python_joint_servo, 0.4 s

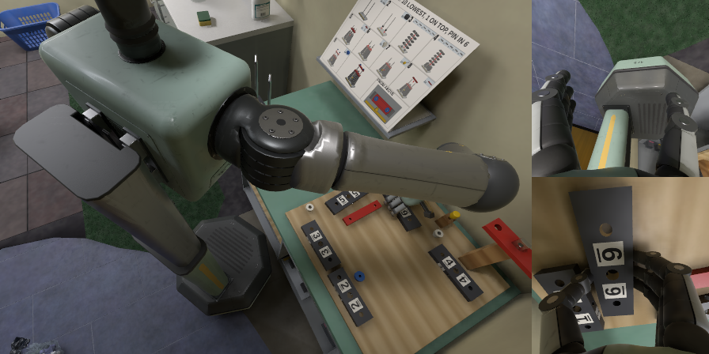R joints 82 65 -123 73 -51 8 -42, 454 -568 849, -1 1 -100, -81 59 2, 49, tips 0 -45 145, 23 23 146, 0 22 146, -23 23 146. L joints -1 25 -107 23 0 10 -89, -22 363 471, -17 -12 -98, 96 -25 -13, 126, tips 0 76 145, 23 -74 147, 0 -74 147, -23 -74 147. Torso joints 858. Base. Camera -148 -370 1701, 43 28 -86, 57 -82 2
right.servo_j([1.434, 1.137, -2.149, 1.275, -0.889, 0.140, -0.740])
right.gripper.move(0.049)
right.move_thumb(0.000, -0.045, 0.145)
right.move_index(0.023, 0.023, 0.146)
right.move_middle(0.000, 0.022, 0.146)
right.move_ring(-0.023, 0.023, 0.146)
left.servo_j([-0.015, 0.432, -1.859, 0.407, 0.002, 0.177, -1.562])
left.gripper.move(0.126)
left.move_thumb(0.000, 0.076, 0.145)
left.move_index(0.023, -0.074, 0.147)
left.move_middle(0.000, -0.074, 0.147)
left.move_ring(-0.023, -0.074, 0.147)
torso.move(0.858)
base.move(0.000, 0.000, 0.000)

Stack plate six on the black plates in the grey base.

right.servo_j([1.498, 1.187, -2.132, 1.365, -0.959, 0.099, -0.727])
right.gripper.move(0.034)
right.move_thumb(0.000, -0.018, 0.140)
right.move_index(0.023, 0.010, 0.142)
right.move_middle(0.000, 0.009, 0.142)
right.move_ring(-0.023, 0.010, 0.143)
left.servo_j([-0.021, 0.422, -1.858, 0.385, 0.006, 0.189, -1.562])
